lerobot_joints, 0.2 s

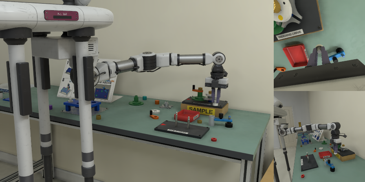R joints 7 97 93 49 83 92 112, 824 -354 107, 0 0 -100, 22 -97 0, 14. Torso joints 640. Base. Camera -621 -1086 500, 73 65 -21, 67 -75 1
{"j1.pos": 6.9, "j2.pos": 96.9, "j3.pos": 93.1, "j4.pos": 48.7, "j5.pos": 83.1, "j6.pos": 92.2, "j7.pos": 111.5, "grip.pos": 12, "t1.pos": 639.8, "forward.pos": 0.0, "left.pos": 0.0, "turn_left.pos": 0.0}

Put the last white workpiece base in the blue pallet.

{"j1.pos": -0.2, "j2.pos": 98.0, "j3.pos": 92.0, "j4.pos": 59.9, "j5.pos": 82.1, "j6.pos": 92.3, "j7.pos": 107.3, "grip.pos": 8, "t1.pos": 639.9, "forward.pos": -0.3, "left.pos": 0.1, "turn_left.pos": 0.0}
